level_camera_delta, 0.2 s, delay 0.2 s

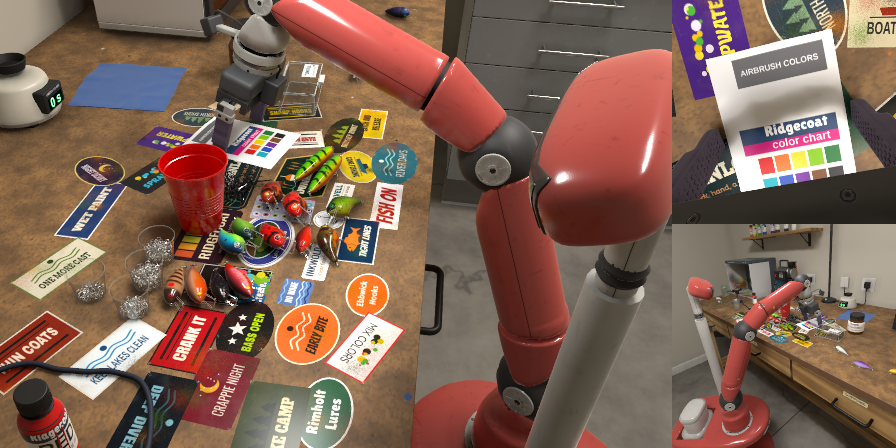R -132 487 832, -27 96 11, 36 0 93, 110. Camera 1401, 2 62 78, 100 -3 0

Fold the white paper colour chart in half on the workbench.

R500503500500500499475
